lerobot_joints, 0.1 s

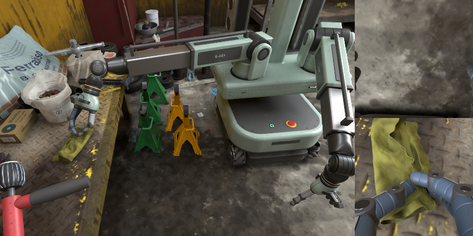R joints 77 92 225 36 -60 27, 351 -893 472, 62 -39 -68, -43 -90 13, 4, tips 0 -6 144, 12 4 143, -12 26 150. L joints -20 72 157 0 -72 110, 566 -18 196, 0 0 -100, 0 -100 0, 126, tips 0 75 145, 12 -74 147, -12 -74 147. Torso joints 106. Camera 916 -546 1024, -73 3 -68, 8 100 -4
{"right_j1.pos": 76.5, "right_j2.pos": 92.1, "right_j3.pos": 225.2, "right_j4.pos": 36.1, "right_j5.pos": -60.1, "right_j6.pos": 26.5, "right_grip.pos": 3, "right_thumb_x.pos": 0.0, "right_thumb_y.pos": -6.3, "right_thumb_z.pos": 143.9, "right_index_x.pos": 11.5, "right_index_y.pos": 4.2, "right_index_z.pos": 143.4, "right_middle_x.pos": -11.5, "right_middle_y.pos": 26.1, "right_middle_z.pos": 149.6, "left_j1.pos": -20.0, "left_j2.pos": 72.3, "left_j3.pos": 156.8, "left_j4.pos": 0.0, "left_j5.pos": -72.3, "left_j6.pos": 110.0, "left_grip.pos": 100, "left_thumb_x.pos": 0.0, "left_thumb_y.pos": 75.2, "left_thumb_z.pos": 145.4, "left_index_x.pos": 11.5, "left_index_y.pos": -74.1, "left_index_z.pos": 146.5, "left_middle_x.pos": -11.5, "left_middle_y.pos": -74.1, "left_middle_z.pos": 146.5, "t1.pos": 106.0}

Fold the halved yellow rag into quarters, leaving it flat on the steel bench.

{"right_j1.pos": 75.6, "right_j2.pos": 91.8, "right_j3.pos": 216.0, "right_j4.pos": 33.3, "right_j5.pos": -57.0, "right_j6.pos": 24.4, "right_grip.pos": 1, "right_thumb_x.pos": 0.0, "right_thumb_y.pos": -3.6, "right_thumb_z.pos": 142.7, "right_index_x.pos": 11.5, "right_index_y.pos": 0.7, "right_index_z.pos": 141.9, "right_middle_x.pos": -11.5, "right_middle_y.pos": 29.0, "right_middle_z.pos": 150.3, "left_j1.pos": -20.0, "left_j2.pos": 72.3, "left_j3.pos": 156.8, "left_j4.pos": 0.0, "left_j5.pos": -72.3, "left_j6.pos": 110.0, "left_grip.pos": 100, "left_thumb_x.pos": 0.0, "left_thumb_y.pos": 75.2, "left_thumb_z.pos": 145.4, "left_index_x.pos": 11.5, "left_index_y.pos": -74.1, "left_index_z.pos": 146.5, "left_middle_x.pos": -11.5, "left_middle_y.pos": -74.1, "left_middle_z.pos": 146.5, "t1.pos": 105.9}
